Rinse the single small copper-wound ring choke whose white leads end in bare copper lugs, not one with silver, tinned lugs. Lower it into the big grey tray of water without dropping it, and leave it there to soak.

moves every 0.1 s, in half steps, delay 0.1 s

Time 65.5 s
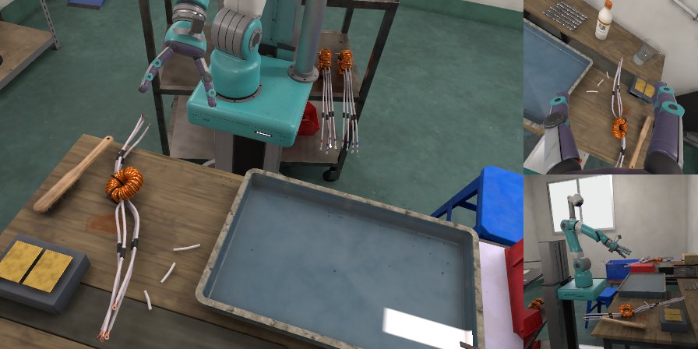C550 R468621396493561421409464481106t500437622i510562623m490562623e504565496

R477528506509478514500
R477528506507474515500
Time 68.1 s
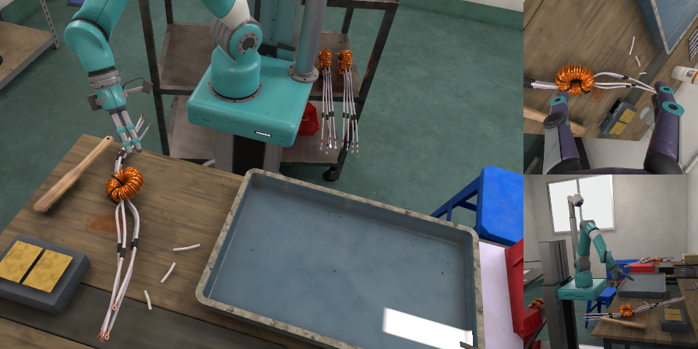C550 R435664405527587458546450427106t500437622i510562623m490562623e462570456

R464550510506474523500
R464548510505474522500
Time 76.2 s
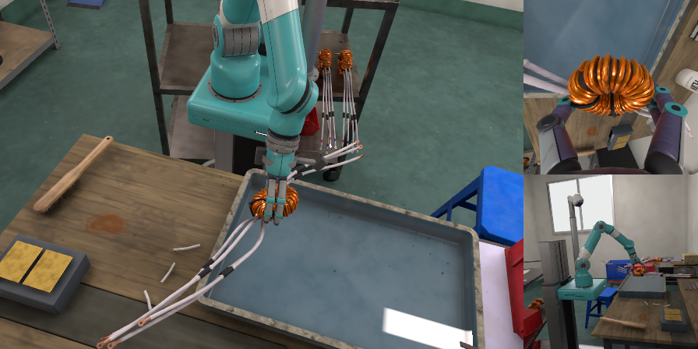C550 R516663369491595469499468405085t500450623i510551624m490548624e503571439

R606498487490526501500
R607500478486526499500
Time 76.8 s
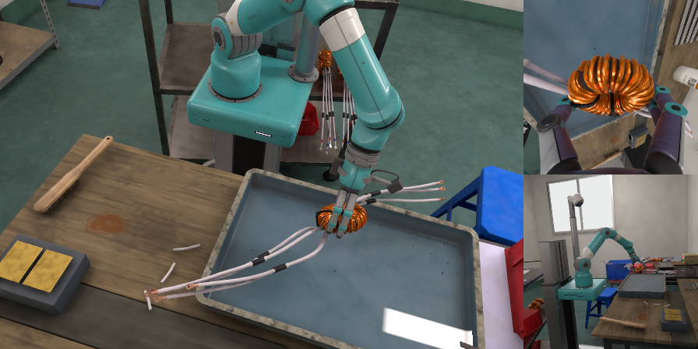C550 R549665362482591462470458414085t500450623i510551624m490547624e522583432

R541562487493524501500
R520570493497520503500
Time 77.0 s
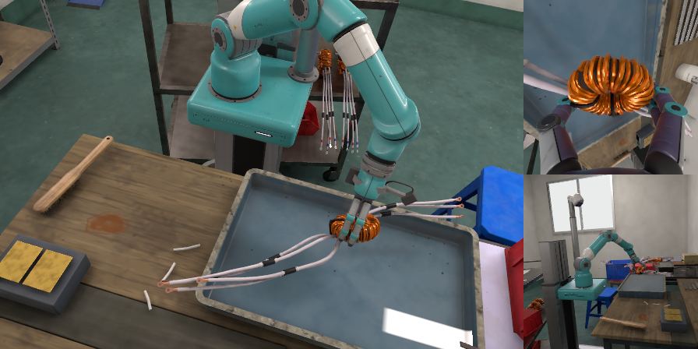C550 R555671360479589460462455419085t500450623i510551624m490547624e528589430

R504568499498516501500
R498562501498510501500
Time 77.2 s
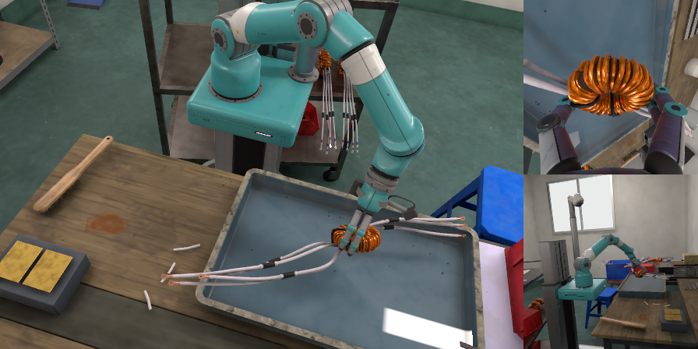C550 R557679360475589462457455422085t500450623i510551624m490547624e533596427

R498556501498506501500
R498546501
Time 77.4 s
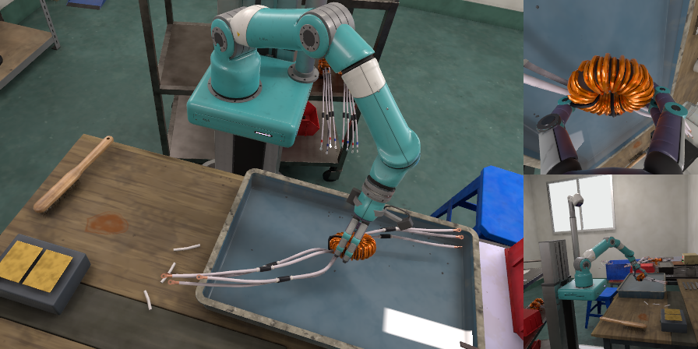C550 R557686360474589463454454424085t500450623i510551624m490547624e535601425

R498540501t500542494i500465498m500468497
R498530501
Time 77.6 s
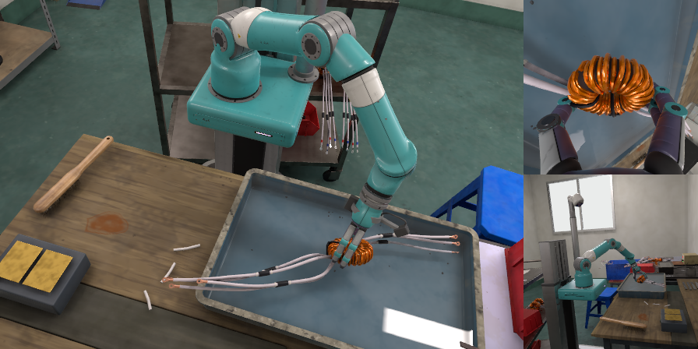C550 R557691360473589463454454424085t500450623i510551624m490547624e536604424

R500522503500498500500
R500520503
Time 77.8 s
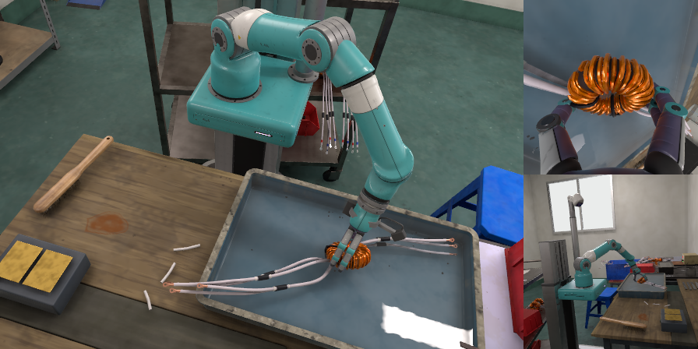C550 R557695360474589463454454424085t500450623i510551624m490547624e536607423

R498518501498498501500
hold
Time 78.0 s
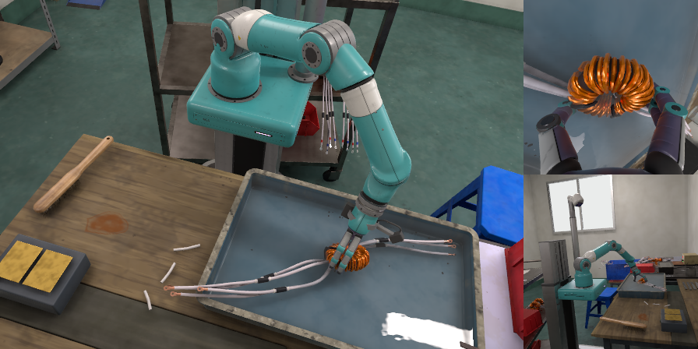C550 R557697360474589463454455424085t500450622i510551624m490547624e537608422

R500502503
hold
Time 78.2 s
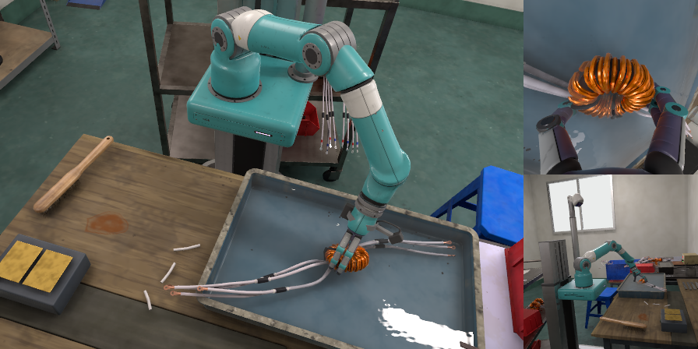C550 R557698360474589462454454424085t500450622i510552623m490548624e537609422

hold
R499500498t500540494i500466498
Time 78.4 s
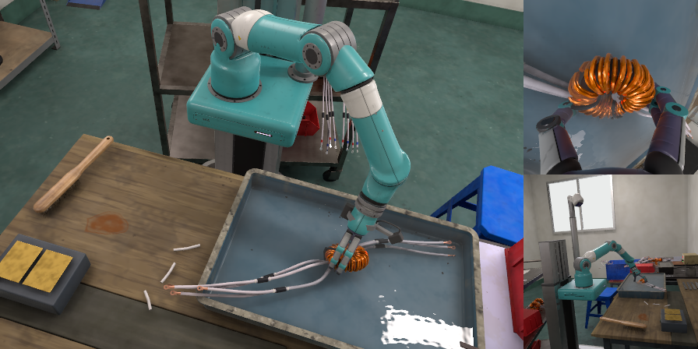C550 R557698360474589462454454424085t500451622i510552623m490548624e537609422

R499496498t500529499i500474501m500477500
Rt500507503i500493502m500497502
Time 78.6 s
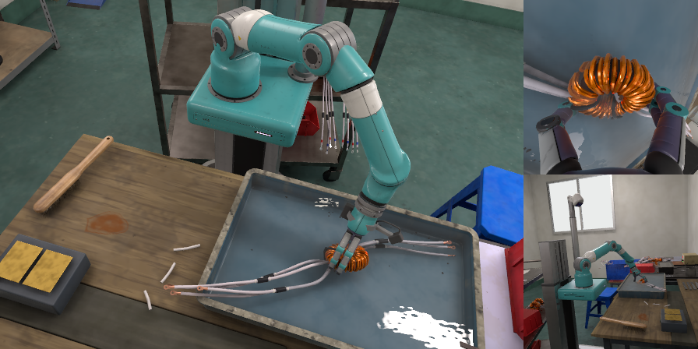C550 R557698360474589462454454424085t500450622i510552623m490548624e537609422

Rt500493501i500506500m500510500
Rt500491500i500508500m500512499
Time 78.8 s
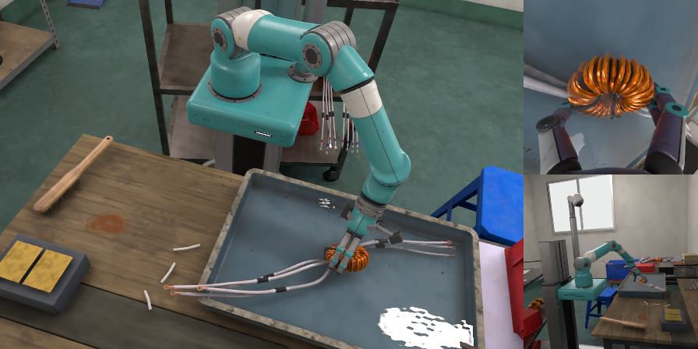C550 R557698360474589462454454424088t500448623i510552624m490549624e537609422

R501496502t500491498i500509499m500512498
R504486507i500504500m500505499
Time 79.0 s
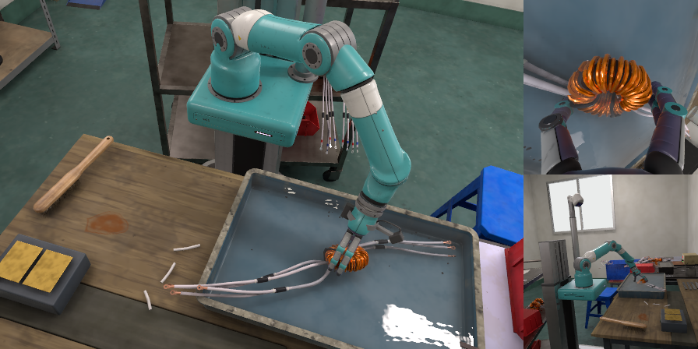C550 R557697360474589462455454424101t500442623i510558623m490557624e537609422

R507474512t500498500m500501500
R510464515i500499500
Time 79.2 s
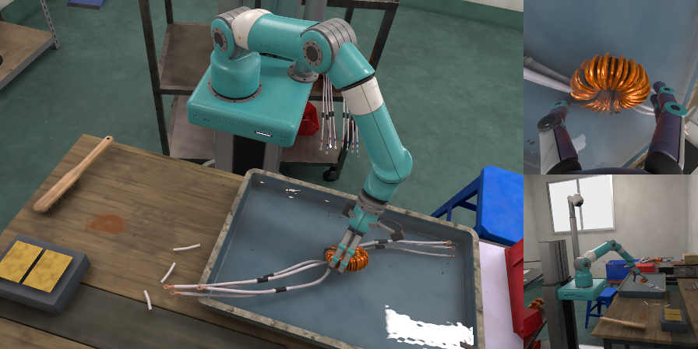C550 R557696361474589462455454424106t500439622i510561623m490560623e537608423

R511456517t500501501m500499500
R510452518i500499500
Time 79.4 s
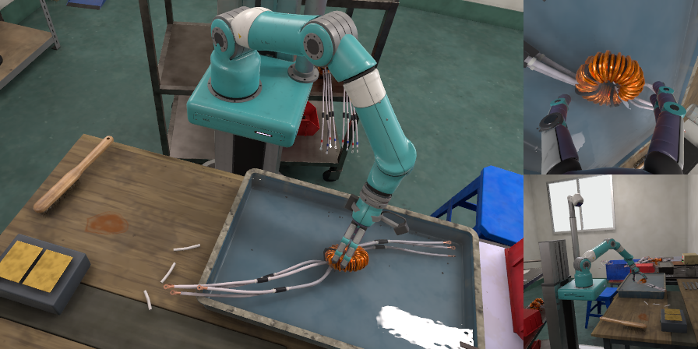C550 R558691362474589462455454424106t500439622i510560623m490560623e537605424

R510448515t500501500
R509438514
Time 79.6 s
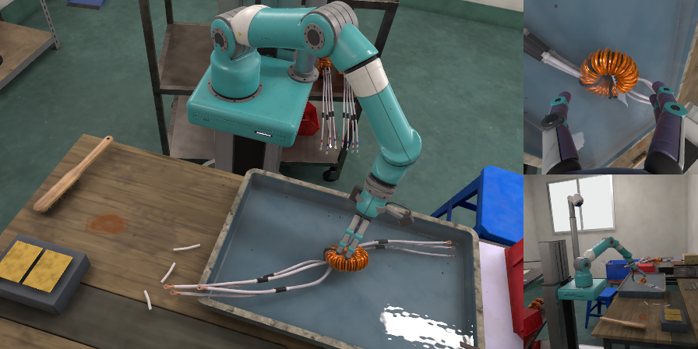C550 R560686364474589462455454424106t500439623i510560623m490559623e537601426

R509428514
R509424514
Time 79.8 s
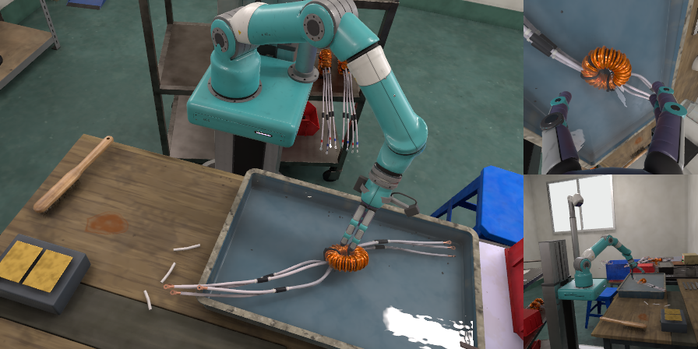C550 R561679366474589462455454424105t500440622i510560623m490559623e536598428

R507426512
R506438510
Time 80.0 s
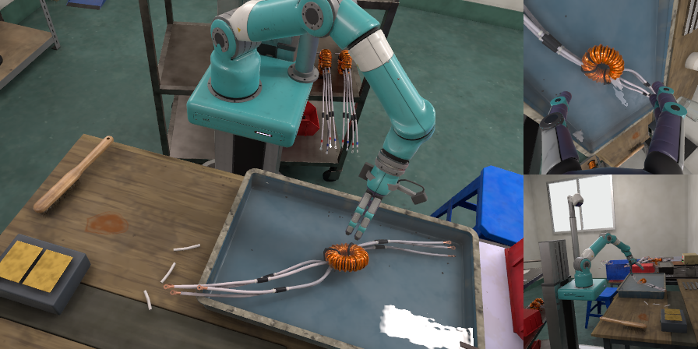C550 R562671367474589462455454424105t500440622i510560623m490559623e535593431

R504454507
R503476503
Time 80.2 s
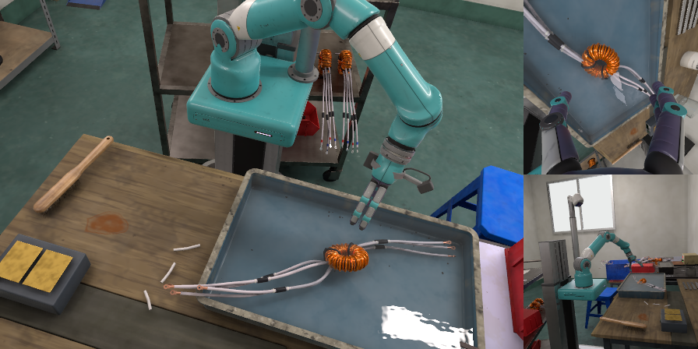C550 R562664368474589462455454424105t500440622i510560623m490559623e534590433

hold
R500500500
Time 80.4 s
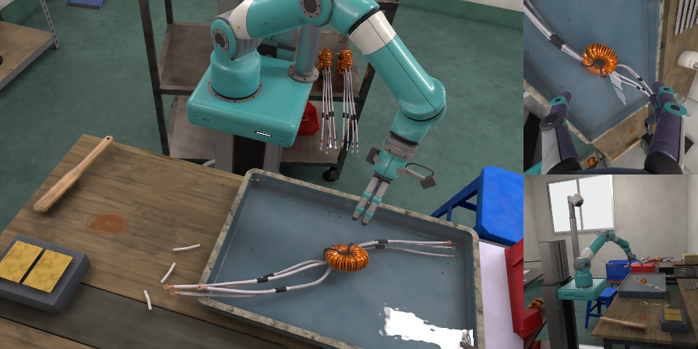C550 R562662369474589462455454424105t500440622i510560623m490559623e533589434

hold
hold
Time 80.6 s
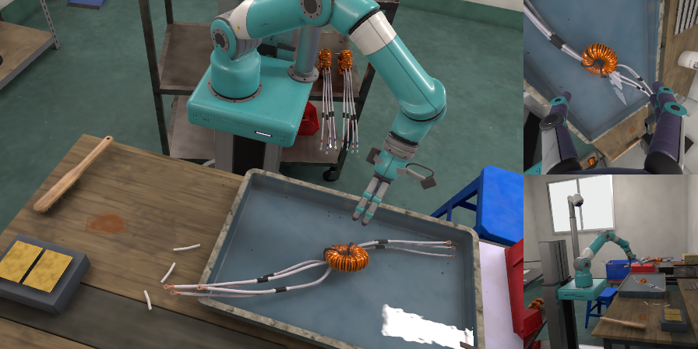C550 R562663369474589462455454424105t500440622i510560623m490559623e533589434

hold
hold
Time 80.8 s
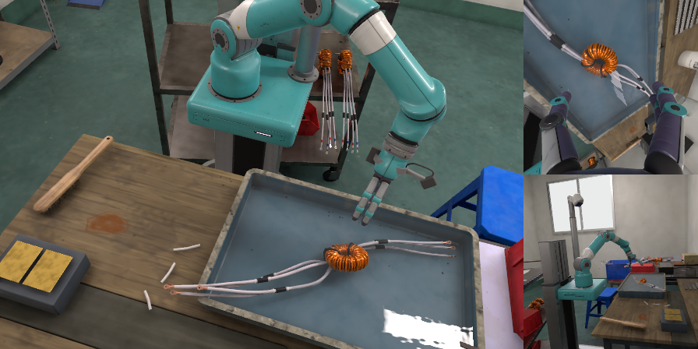C550 R562663369474589462455454424105t500440622i510560623m490559623e533589434

hold
hold
